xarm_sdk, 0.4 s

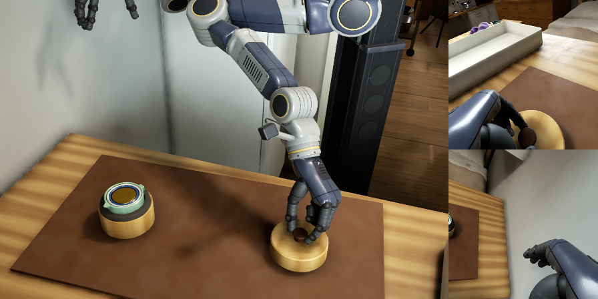R 555 9 310, 2 7 -100, 90 44 5, 96, tips 15 -12 123, 21 106 124, 4 106 125, -13 107 122, -28 104 102. L 285 497 55, 35 20 -92, 50 -87 0, 12, tips 15 -27 124, 15 -65 125, 6 -44 73, -10 -40 65, -21 -39 59. Camera 583 1025 676, -22 -78 -59, -96 27 0
right.set_servo_cartesian([555.3, 9.5, 309.6, 177.1, -3.1, 116.3])
right.set_gripper_position(850)
right.move_thumb(14.9, -11.9, 123.1)
right.move_index(21.1, 105.6, 124.2)
right.move_middle(3.9, 106.2, 125.3)
right.move_ring(-12.6, 106.7, 121.6)
right.move_little(-28.2, 104.4, 102.2)
left.set_servo_cartesian([284.8, 497.2, 55.2, 179.8, -23.4, 30.0])
left.set_gripper_position(108)
left.move_thumb(15.2, -27.0, 124.3)
left.move_index(15.1, -64.8, 125.1)
left.move_middle(6.4, -43.7, 73.1)
left.move_ring(-9.6, -40.2, 64.7)
left.move_little(-21.4, -39.2, 58.7)

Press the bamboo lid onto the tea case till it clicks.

right.set_servo_cartesian([555.2, 9.6, 309.6, 177.1, -3.1, 116.3])
left.set_servo_cartesian([285.2, 497.8, 63.4, 179.9, -23.4, 30.0])
left.set_gripper_position(0)
left.move_thumb(17.1, -45.4, 118.2)
left.move_index(18.0, -47.1, 119.6)
left.move_middle(6.4, -43.7, 68.6)
left.move_ring(-9.6, -40.2, 60.4)
left.move_little(-20.0, -39.2, 55.1)
